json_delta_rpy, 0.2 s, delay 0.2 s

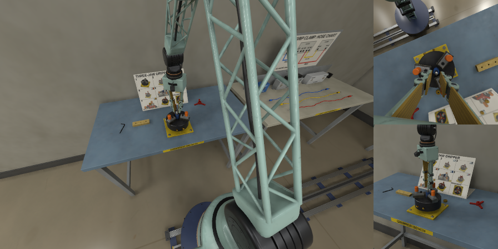R 712 85 176, 0 0 -100, 49 87 0, 28. Camera 56 190 745, 65 -17 -74, -26 -97 0

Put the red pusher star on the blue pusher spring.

{"arm": {"position": {"x": 25.0, "y": -29.6, "z": 5.5}, "rotation": {"roll": 0.0, "pitch": -0.3, "yaw": -3.5}, "grip": 0.27}}
